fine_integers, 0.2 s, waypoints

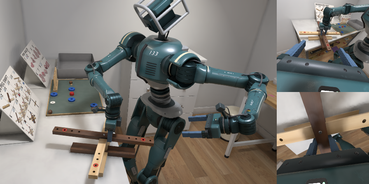R 382 119 105, 0 -6 -100, -60 -80 4, 36. L 209 426 302, 49 -79 -37, -85 -53 0, 110. Base. Camera 838 882 796, -55 -71 -44, -81 58 10
38212,11924,10511,29293,-9810,341,3556,20912,42613,30218,19512,-10850,13158,11000,0,0,0

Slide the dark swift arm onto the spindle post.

38615,11922,10476,29442,-9875,233,50,20929,42566,30188,19512,-10889,13114,11000,34,24,-2
